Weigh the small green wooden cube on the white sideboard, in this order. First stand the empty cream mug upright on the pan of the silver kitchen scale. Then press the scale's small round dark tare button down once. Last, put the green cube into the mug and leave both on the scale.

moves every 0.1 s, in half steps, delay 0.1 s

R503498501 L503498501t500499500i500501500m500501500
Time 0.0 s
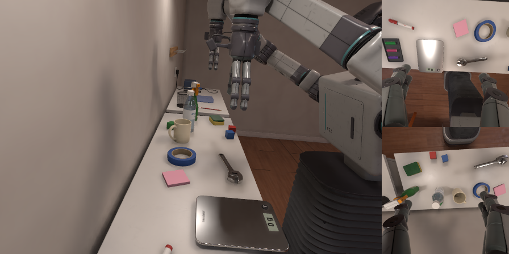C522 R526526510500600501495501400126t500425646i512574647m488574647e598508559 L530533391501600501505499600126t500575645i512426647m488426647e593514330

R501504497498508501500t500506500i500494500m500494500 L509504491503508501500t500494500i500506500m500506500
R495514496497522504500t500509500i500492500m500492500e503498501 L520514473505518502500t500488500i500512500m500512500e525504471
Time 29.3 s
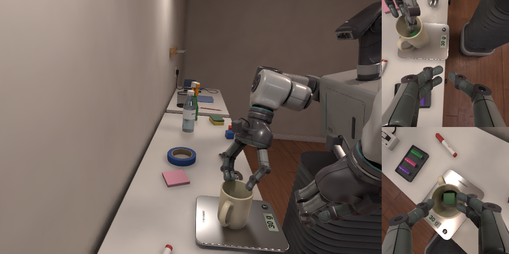C522 R536578366476590463438515577042t500470645i512529647m488529646e580532480 L563570331502592540600500495010t500514646i512488646m488487647e654542297

R501462502
R506434506
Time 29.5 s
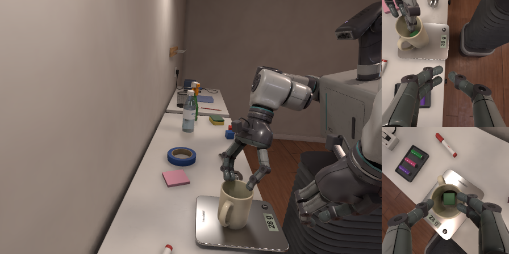C522 R536577366476590463438515577043t500469645i512530647m488530646e580532480 L563570331502592540600500495010t500514646i512488646m488487647e654542297

R512412514
R523406531e502456517
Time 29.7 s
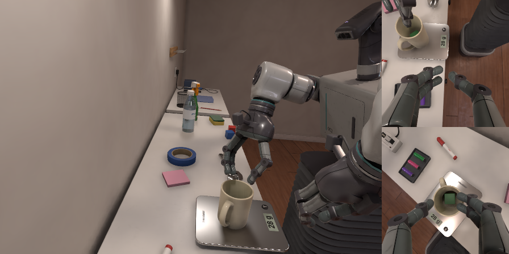C522 R536573366476590463438515577044t500469645i512530647m488530646e581530479 L563570331502592540600500495010t500514646i512488646m488487647e654542297

R537408548e495454541 Le493500499
R550424562
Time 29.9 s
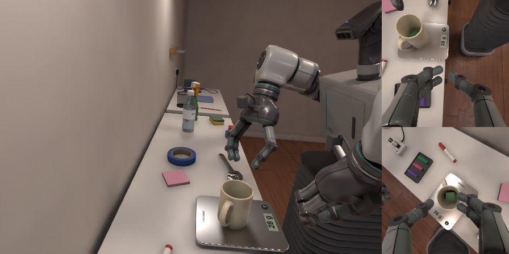C522 R538562368476590463438515577044t500469645i512530647m488530646e581525482 L563570331502592540600500495010t500514646i512488646m488487647e654542297

R555444568
R550454562
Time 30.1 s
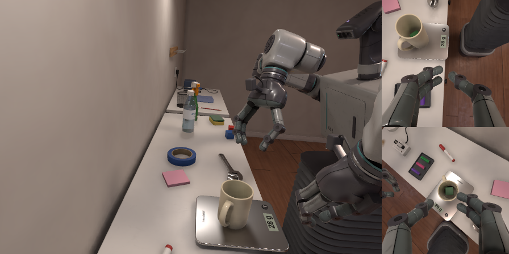C522 R543554374476590463438515577044t500469645i512530647m488530646e580521489 L563570331502592540600500495010t500514646i512488646m488487647e654542297

R543468550
R529480532
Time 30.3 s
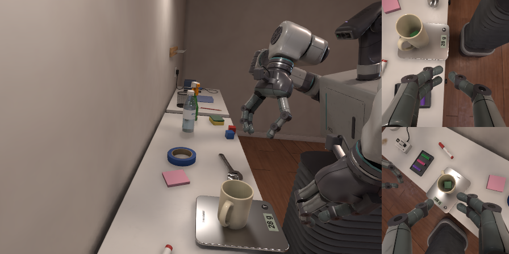C522 R548549381476589463438515577044t500469645i512530647m488530646e578519496 L563570331502592540600500495010t500514646i512488646m488487647e654542297

hold
hold
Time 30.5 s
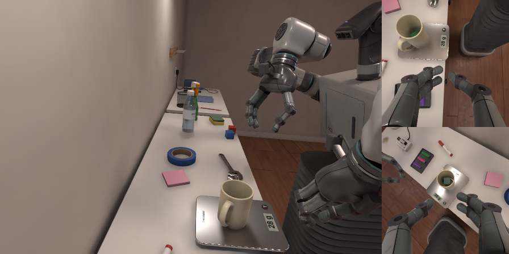C522 R551547384476590463438515577044t500469645i512530647m488530646e578518499 L563570331502592540600500495010t500514646i512488646m488487647e654542297

hold
hold
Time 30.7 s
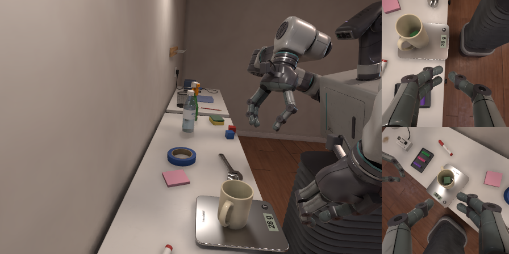C522 R551547384476590463438515577044t500469645i512530647m488530646e578518499 L563570331502592540600500495010t500514646i512488646m488487647e654542297

hold
hold
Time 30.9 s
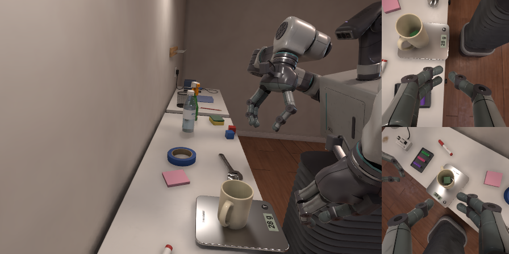C522 R551547384476590463438515577044t500469645i512530647m488530646e578518499 L563570331502592540600500495010t500514646i512488646m488487647e654542297

hold
hold
